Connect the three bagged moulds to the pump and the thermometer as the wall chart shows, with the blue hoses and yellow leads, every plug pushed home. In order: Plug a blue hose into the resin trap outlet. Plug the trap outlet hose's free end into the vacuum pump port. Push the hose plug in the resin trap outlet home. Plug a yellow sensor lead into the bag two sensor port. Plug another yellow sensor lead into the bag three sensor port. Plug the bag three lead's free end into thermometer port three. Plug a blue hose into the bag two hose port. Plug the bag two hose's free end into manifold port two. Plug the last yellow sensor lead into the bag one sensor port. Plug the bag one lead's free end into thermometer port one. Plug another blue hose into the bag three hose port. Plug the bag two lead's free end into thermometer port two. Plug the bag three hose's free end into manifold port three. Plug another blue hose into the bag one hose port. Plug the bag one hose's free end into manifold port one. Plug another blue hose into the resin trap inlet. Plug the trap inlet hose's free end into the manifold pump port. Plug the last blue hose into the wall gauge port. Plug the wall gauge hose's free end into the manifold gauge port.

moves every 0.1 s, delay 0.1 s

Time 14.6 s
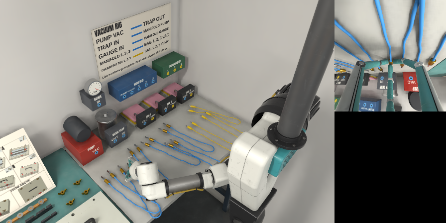C540 R459768463465571560407466486010t500488699i512508699m493504698e573726429

R500487499500499500500t500504499i495494498m499502501
R499488500501498500500
R499490502501497500500i495493498
R498491504501496499500i496493498m500499500
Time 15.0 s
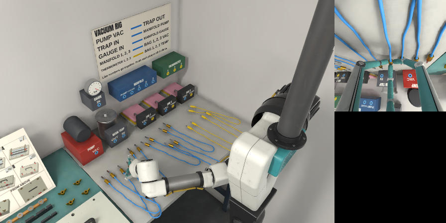C540 R459764463464571560407466485011t500488699i512508699m492505698e573726430

R498491506500495500500
R497491508500495500500t500505498i495495498m502498499
R496492510500495500500t500504498i496495498m501499499e503497515
R495493512500496500500e501496516
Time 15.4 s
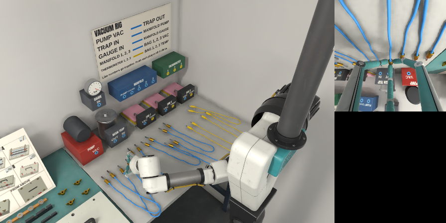C540 R458762465461571558408466480011t500488699i512508699m493504698e574726432

R494494515500495500500t500504499
R494496516500495500500t500505499i495494498
R494497516500496500500
R494497514500496500500
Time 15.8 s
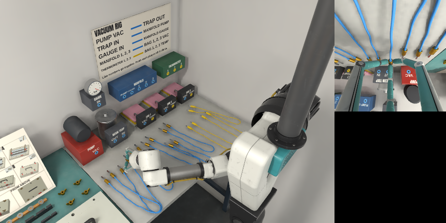C540 R456761470458572556409466475011t500488699i512508699m493504698e575724438

R495497512
R497498509500498500500
hold
R499499501500499500500
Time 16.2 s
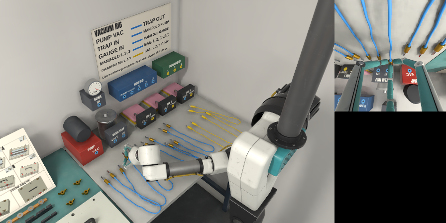C540 R455760474456572554410466472011t500488699i512508699m493504698e574724441

hold
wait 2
R499499501t500506498i492493497m503499499
R498499504t500508497i490492495m505498498
R496500508501499500500i490491495m505498498
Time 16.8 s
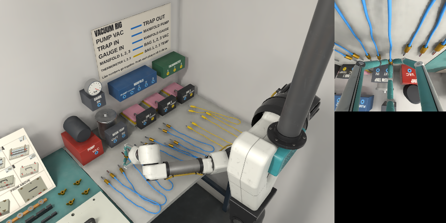C540 R454760475456572554410466472011t500488699i512508699m493504698e574723441

R495500510
R494500512501498501500
R494499513
R494499514
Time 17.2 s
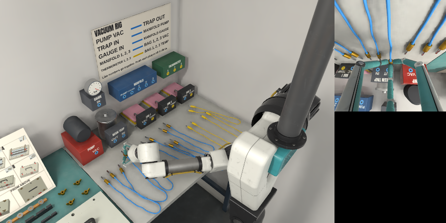C540 R453760478455571554411466471009t500488699i511508699m494504697e574723443

R494499514501499501500
R493500514501498501500
R493500514
R493500514i491490496m503499500
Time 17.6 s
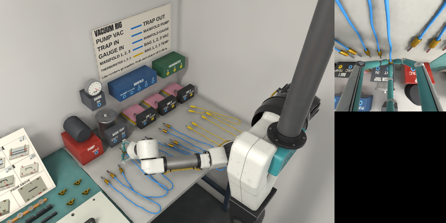C540 R451761483454570554411465469009t500488699i511508699m494504697e573722446

R493500514500498500500
R494500513
R494500513501498500500
R494499513
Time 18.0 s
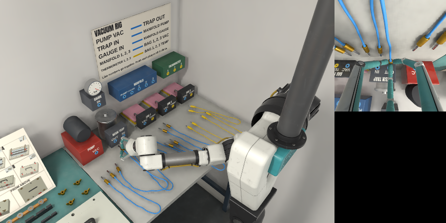C540 R448761488452570553412465467009t500488699i512508699m495504698e572720448

R495499511501499501500
R496500508
R497500506500499501500t500508497i490489495m502499499
hold
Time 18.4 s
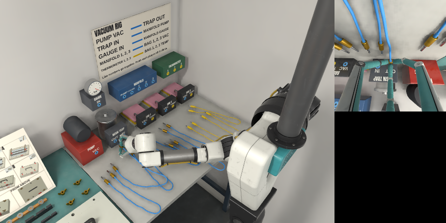C540 R447761492451569553413465466009t500488699i512508699m495504698e571719450

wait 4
Rm501500500
R500498498
hold
hold
R500499498501500500500
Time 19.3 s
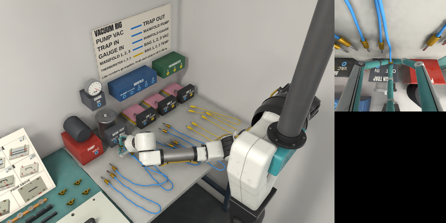C540 R446761493451569553413464465009t500488699i512508699m494504698e571719451

R500500499502499501500
R500500500504499503500
R500501501505498504500
R499500500506498505500
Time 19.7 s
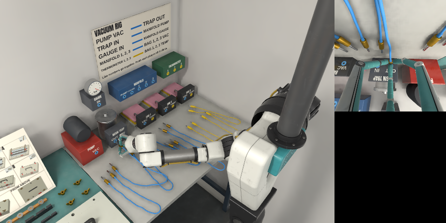C540 R446761493449567554414464464009t500488699i512508699m494504698e571719451

R499501500505498505500
R499500499504498504500
R500500499503498503500
R500499499
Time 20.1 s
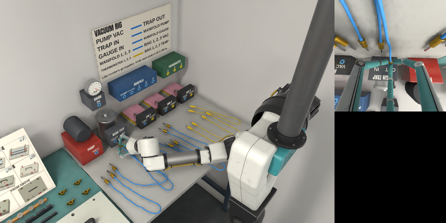C540 R445762494445562556417462460009t500488699i512508699m494504698e574720451

hold
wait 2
R501499499
R501499500
hold
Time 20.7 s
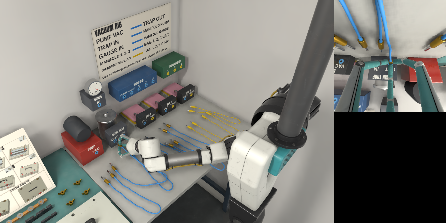C540 R445762494444560556418461459009t500488699i512508699m494504698e575720451

R499499500
R498499501
R497498501
R497498502
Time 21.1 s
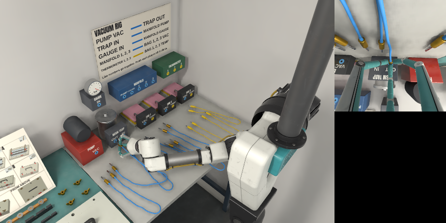C540 R445762494444560556418461459009t500488699i512508699m494504698e575720451

R497498502
R497499502
R497499503
R496499503
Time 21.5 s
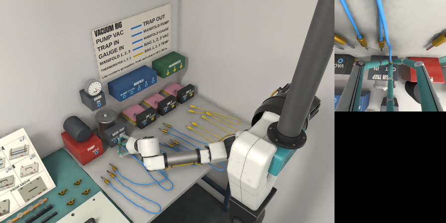C540 R444762496444560556417461459009t500488699i512508699m494504698e574720451

R496499503
R496498503
R496498503
R496498503t501509497i488489494m501499499
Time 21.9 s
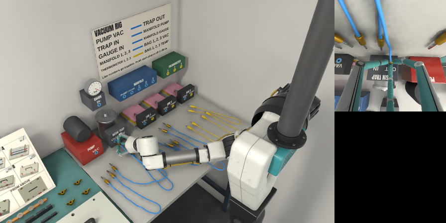C540 R443762497444560556417461459009t500488699i512507699m494504698e573719452

R496499503t501510497i487488494m503498499
R496499503t501512496i485488493m504497498
Rt501512496i485487493m505497498
Rt501512496
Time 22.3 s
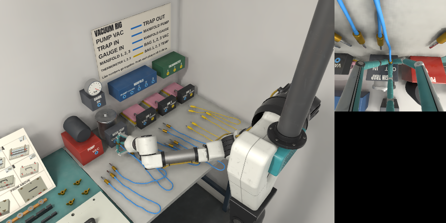C540 R442762498444561556417461459008t500488699i511507698m495503697e572719452

R499498500t501512496
Rt501512496i486488493
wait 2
R499498501
R498498502t501511497m504498499
R496498503
R496498503t501512496m503498499
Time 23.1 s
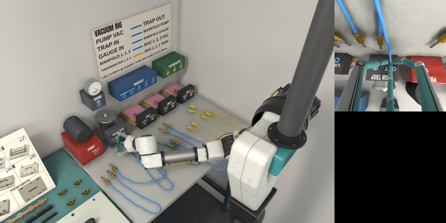C540 R442762498444560556418461459008t500488699i511507698m495503697e571719452

R495498504
R496499504
R496500504t501509497i488489495m506497497
R496500504t501509497i487488494
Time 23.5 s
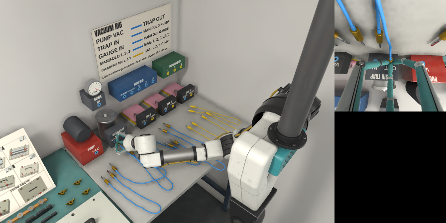C540 R441761499443560556418461459004t500490698i510507697m497501696e570718453

R497501504i488492496
R497501503
R497501503
R498501502
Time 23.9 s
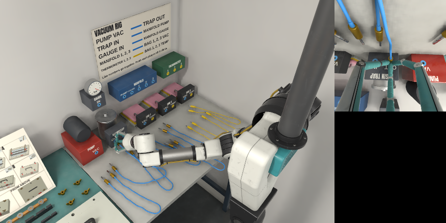C540 R440761500443560556418461459000t500492697i506508697m499501695e569718453

hold
hold
hold
R500501499t500509498i493491497m506497498
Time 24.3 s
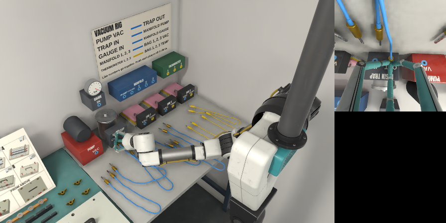C540 R439761501443560556418461459000t500492697i504507697m498501695e569717453

Rt500499502i504497502m495503504
Rt500498501i502496501m498502502
Rt500498501i504497502m496503503
Rt500501500i501496500m501500500
Rt500501500i502497500m501500500
R500502499t500496501i507500501m496503500
Rt500490501i511503502m490506501
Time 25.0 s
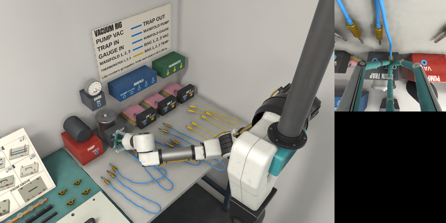C540 R439761501443560556418461459003t500492699i504507698m494503699e569717453

Rt500489501i513503502m489507501
Rt500492500i511502501
Rt500497500i505501500m492505501
Ri501501500m491506502
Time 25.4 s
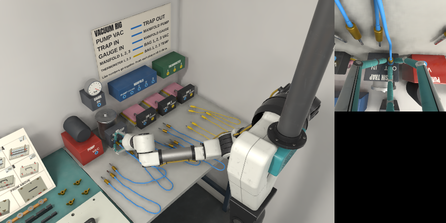C540 R439762501444560556418461459023t500480700i517510700m488507698e569718453

Ri499500500m490506502
R500498499m490507503
R501497498m489507503
R502498496m489507503
R504498494m489507503e504501503
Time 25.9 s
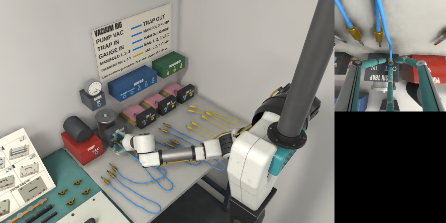C540 R440762500444560556418461459026t500479700i518510700m485509698e569718453

R506498493
R507498492
R507499491
R508500491m502498500
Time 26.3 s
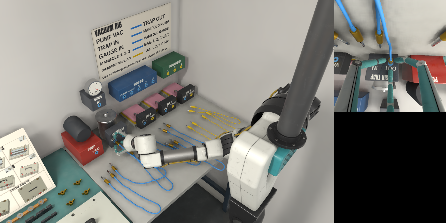C540 R441762499443560556418461459034t500479700i518510700m476515701e571718453

R507499491m506496499
R505499494m507496499
R503499496
R502499497
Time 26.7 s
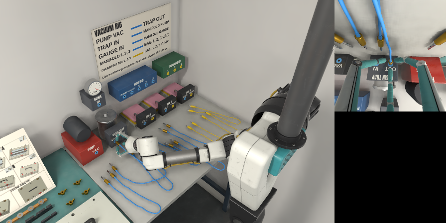C540 R443762496444560556418461459030t500479700i518510700m480512700e573719452

hold
hold
hold
hold
